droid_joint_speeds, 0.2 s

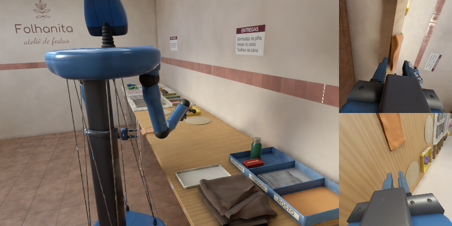R joints 13 9 108 28 -80 -126, 606 -227 140, 63 34 -70, 62 33 72, 18. L joints 20 4 61 95 -71 -25, 537 160 0, 63 -77 -6, 4 -4 100, 44. Torso joints 675. Base. Camera -1156 -808 720, 90 35 -28, 35 -94 -4

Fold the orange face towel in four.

[0.00, 0.00, 0.00, 0.00, 0.00, 0.00, 0.81, -0.01, 0.01, -0.02, 0.01, 0.01, -0.01, 0.54, 0.000, 0.000, 0.000, 0.00]
